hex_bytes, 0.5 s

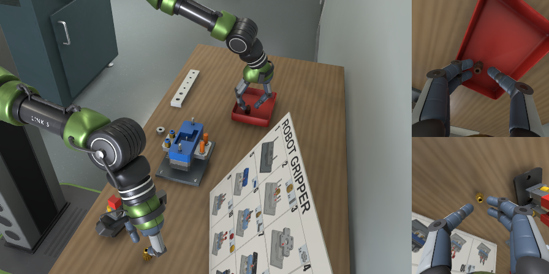R -102 627 389, -5 100 7, -64 -9 77, 24, tips 0 -21 145, 12 20 146, -12 20 146. L 160 654 903, -9 100 -1, 99 9 11, 26, tips 0 22 145, 12 -21 147, -12 -22 146. Base. Camera 692, 2 66 75, 100 -3 0

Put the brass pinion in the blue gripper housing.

8077D1958800800800CF7800800800800800800800800800800800800800800800CB1800800800800800800800800800800800800
